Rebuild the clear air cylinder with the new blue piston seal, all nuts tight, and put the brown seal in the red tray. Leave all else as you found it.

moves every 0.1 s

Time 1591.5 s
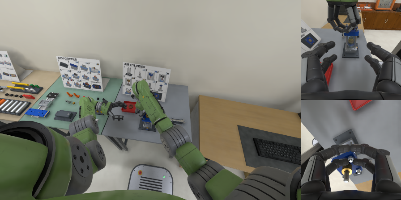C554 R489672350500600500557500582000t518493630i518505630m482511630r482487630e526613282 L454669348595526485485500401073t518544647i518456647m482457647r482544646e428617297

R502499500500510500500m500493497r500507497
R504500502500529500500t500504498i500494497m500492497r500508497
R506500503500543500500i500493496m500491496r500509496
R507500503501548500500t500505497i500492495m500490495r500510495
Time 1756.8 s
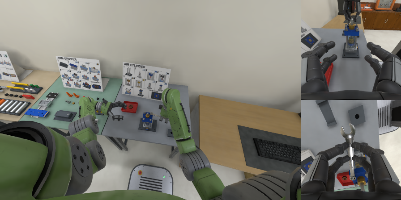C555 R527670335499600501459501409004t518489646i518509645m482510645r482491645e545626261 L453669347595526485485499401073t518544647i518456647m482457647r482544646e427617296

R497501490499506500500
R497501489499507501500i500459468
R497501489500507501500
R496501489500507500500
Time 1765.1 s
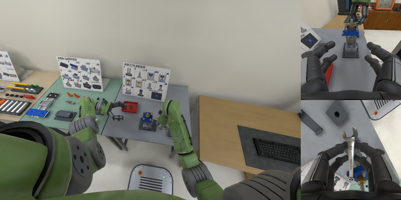C554 R521674327491599509429500430006t519489647i518511647m482512647r482488646e548634250 L453670348595526485485500401073t518544647i518456647m482457647r482544646e427617297

hold
hold
hold
hold
hold
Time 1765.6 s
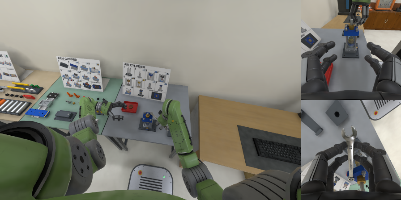C554 R521674327491599509429500430012t519486647i518514647m482514647r482486647e548634250 L453670348595526485485500401073t518544647i518456647m482457647r482544646e427617297

Rt500498500i500502500m500503500r500498500
hold
Ri500502500r500498500
hold
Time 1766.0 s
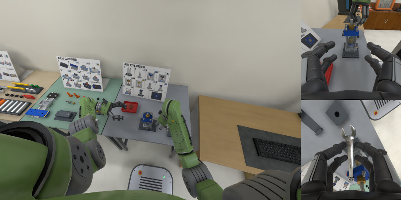C554 R521674327491599509429500430016t519484647i518516647m482517647r482484647e548634250 L453670348595526485485500401073t518544647i518456647m482457647r482544646e427617297

hold
hold
Rt500497500i500503500m500503500r500497500
hold
hold
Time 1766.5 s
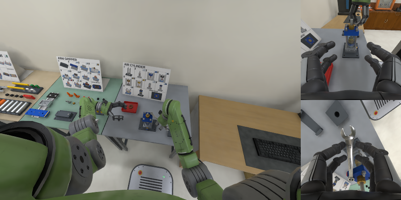C554 R521674327491599509429500430022t519481647i518519647m482519647r482481647e548634250 L453670348595526485485500401073t518544647i518456647m482457647r482544646e427617297

hold
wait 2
R501499501
R501498502
hold
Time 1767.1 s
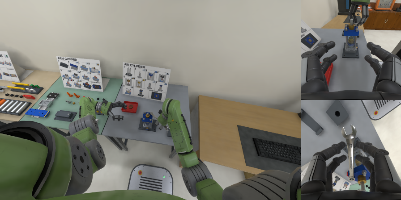C554 R521674328491599509429500430022t519481647i518519647m482520647r482481647e548633250 L453670348595526485485500401073t518544647i518456647m482457647r482544646e427617297

hold
hold
Rt500507500i500495500m500494500r500505500
hold
Rt500507500i500495500m500494500r500505500
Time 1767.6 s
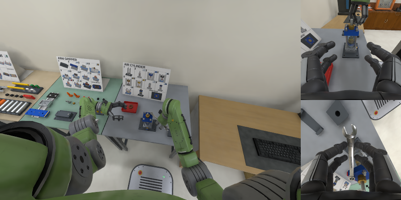C554 R521674328491599509429500430013t519486647i518516647m482515647r482485647e548633250 L453670348595526485485500401073t518544647i518456647m482457647r482544646e427617297

Ri500495500m500494500r500506500
Rt500501499i500499500m500498500r500506500
Rm500499499r500506500
Rt500508497i500492497m500491496r500507497
Rt500514495i500484493m500483493r500514493
Rt500517493i500478490m500477490r500520490
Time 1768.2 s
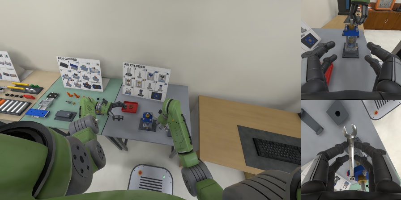C554 R521674328491599509429500430010t519488647i518514647m482513647r482489647e548633250 L453670348595526485485500401073t518544647i518456647m482457647r482544646e427617297

Ri500478490r500519490
Rm500478490
hold
Rt500524487i500467481m500467480r500530481
Rt500534477i500454466m500454465r500543466
Rt500536475i500452463m500452462r500545464
Rt500535476
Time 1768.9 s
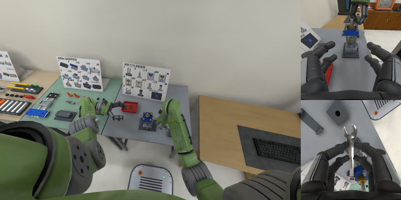C554 R521674328491599509429500430008t519489646i518513646m482512646r482490645e548633250 L453670348595526485485500401073t518544647i518456647m482457647r482544646e427617297

hold
hold
R501498499499500500500
R501496499498500499500
R501496499498500498500
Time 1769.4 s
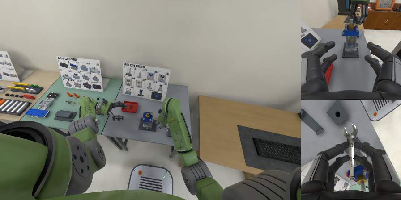C554 R522673328492599507429499430008t519490646i518513646m482512646r482490645e547633251 L453670348595526485485500401073t518544647i518456647m482457647r482544646e427617297

R500496499498501497500
R500495499497501497500
R501495499497500497500
R501496500498500498500
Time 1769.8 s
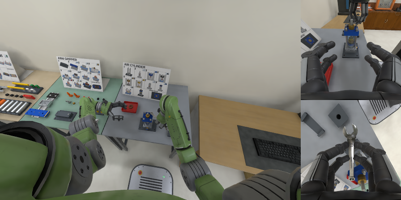C554 R521672328497600503429500430008t519490646i518514646m482512646r482490645e546631254 L453670348595526485485500401073t518544647i518456647m482457647r482544646e428617297

R501496500498500498500
R501496499498500498500
R501497499
hold
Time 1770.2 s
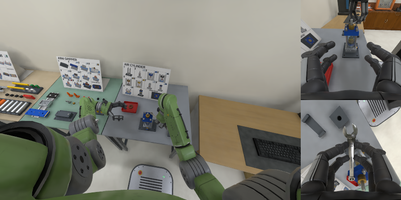C554 R522671328499600501429500430008t519490646i518514646m482512646r482490645e545629256 L453670348595526485485500401073t518544647i518456647m482457647r482544646e428617297

hold
R501498499
hold
R501498499
R501498499
